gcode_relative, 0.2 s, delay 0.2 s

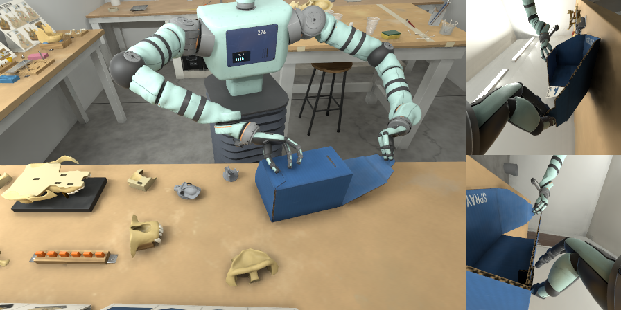R 543 -52 156, 83 15 -54, 4 95 32, 35, tips 3 11 103, 17 46 105, 3 71 105. L 554 272 104, 78 -39 -49, 2 80 -60, 0, tips 13 -26 104, 17 -36 103, 4 -35 103. Base. Camera 993 -299 655, -72 16 -67, 26 96 -4

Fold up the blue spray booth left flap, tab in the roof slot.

T1 G91 G1 X0.0 Y0.0 Z0.0 A0.0 B0.0 C0.0 S37.0
T2 G91 G1 X-0.7 Y1.7 Z-1.0
